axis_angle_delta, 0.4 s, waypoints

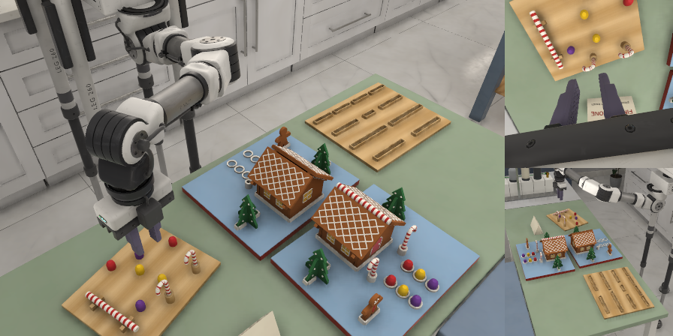R 774 -329 190, 0 0 -100, -15 99 0, 27. Base. Camera 1234 -487 781, -56 47 -68, 65 76 0

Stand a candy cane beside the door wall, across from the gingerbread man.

position: 2.2 0.0 -7.1; rotation: 0.19 0.00 0.98 7.9; gripper: 4.4
base: 0.0 0.0 0.0
